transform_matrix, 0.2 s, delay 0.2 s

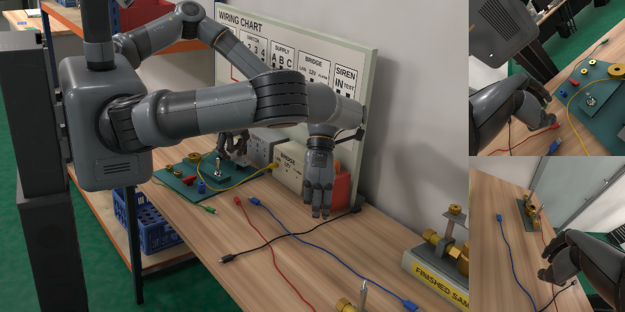R 487 -284 135, 3 -2 -100, -58 -82 0, 23, tips 17 27 124, 25 67 125, 6 67 125, -13 40 66. L 394 54 138, -1 4 -100, 100 8 -1, 25, tips 17 -26 123, 25 -68 125, 6 -67 124, -13 -40 67. Base. Camera -59 -1092 747, 33 83 -45, 93 -36 2
right matrix: 0.818 -0.575 0.027 0.487 -0.575 -0.818 -0.021 -0.284 0.034 0.002 -0.999 0.135; gripper: 0.023; thumb: 0.017 0.027 0.124; index: 0.025 0.067 0.125; middle: 0.006 0.067 0.125; ring: -0.013 0.040 0.066
left matrix: -0.078 0.997 -0.008 0.394 0.996 0.078 0.038 0.054 0.038 -0.005 -0.999 0.138; gripper: 0.025; thumb: 0.017 -0.026 0.123; index: 0.025 -0.068 0.125; middle: 0.006 -0.067 0.124; ring: -0.013 -0.040 0.067
base: 0.000 0.000 0.000

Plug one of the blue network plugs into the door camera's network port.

right matrix: 0.621 -0.783 0.023 0.496 -0.783 -0.622 -0.037 -0.298 0.043 0.005 -0.999 0.130; gripper: 0.026; thumb: 0.017 0.026 0.124
left matrix: -0.096 0.995 -0.001 0.439 0.995 0.096 0.041 -0.011 0.041 0.003 -0.999 0.116; gripper: 0.026; middle: 0.006 -0.068 0.125
